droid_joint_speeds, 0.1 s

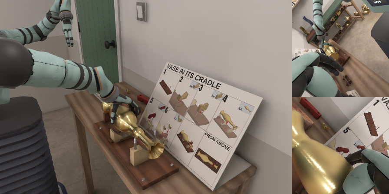R joints 73 108 -83 131 66 -47 76, 436 -372 106, 0 0 -100, 100 -1 0, 79, tips 12 -8 104, 18 84 106, 3 83 106. L joints 76 61 -27 113 151 -109 12, 400 127 302, 0 0 -100, 13 99 0, 55, tips 13 -5 105, 18 -72 105, 3 -73 105. Torso joints 206. Base. Camera 130 -987 522, 49 75 -44, 84 -55 0

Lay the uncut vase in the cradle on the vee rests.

[-0.08, -0.09, -0.03, -0.04, -0.27, -0.07, 0.23, 0.20, 0.000, 0.000, 0.000, 0.000, 0.000, 0.000, 0.000, 0.000, 0.000, 0.00, 0.00, 0.00, 0.00, 0.00, 0.00, 0.00, 0.32, 0.000, 0.000, 0.000, 0.000, 0.000, 0.000, 0.000, 0.000, 0.000, 0.000, 0.000, 0.000, 0.00]
